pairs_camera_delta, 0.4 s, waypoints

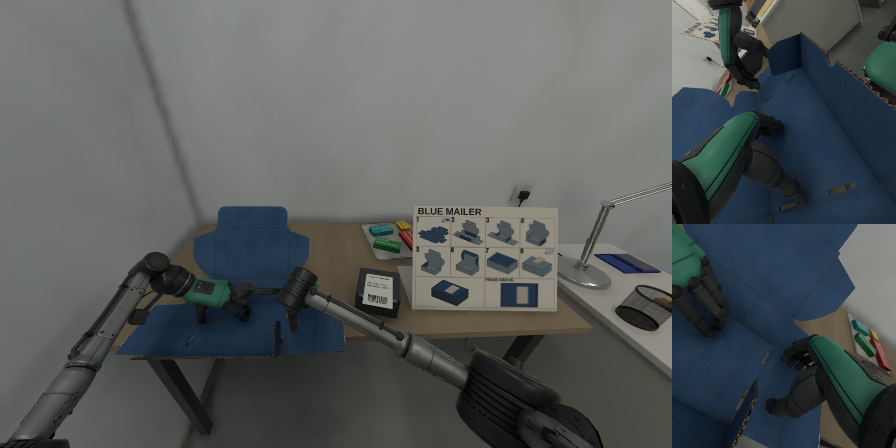R -105 233 584, -8 87 48, -6 -49 87, 60, tips 16 7 124, 21 82 125, 4 82 126, -13 82 121, -28 84 109. L -302 255 604, -1 80 60, -99 7 -10, 96, tips 14 11 123, 21 -103 125, 4 -104 124, -13 -105 121, -27 -101 104. Base. Camera 1289, 1 -87 -50

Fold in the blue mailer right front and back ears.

R: position x=+67 y=-28 z=+53 rotation rx=-7.4 ry=-5.8 rz=+1.3 grip=-19 thumb thumb_x=-1 thumb_y=+12 thumb_z=+0 index index_x=+0 index_y=-7 index_z=+0 middle middle_x=+0 middle_y=-7 middle_z=+0 ring ring_x=+0 ring_y=-7 ring_z=+0 little little_x=+0 little_y=-7 little_z=+0 | L: position x=-2 y=+16 z=+7 rotation rx=-1.3 ry=-0.3 rz=+0.5 grip=-1 thumb thumb_x=+1 thumb_y=-2 thumb_z=+1 index index_x=+0 index_y=+0 index_z=+0 middle middle_x=+0 middle_y=+0 middle_z=+1 ring ring_x=+0 ring_y=+0 ring_z=+0 little little_x=+0 little_y=-2 little_z=+0 | base forward=+0 left=+0 turn_left=+0.0
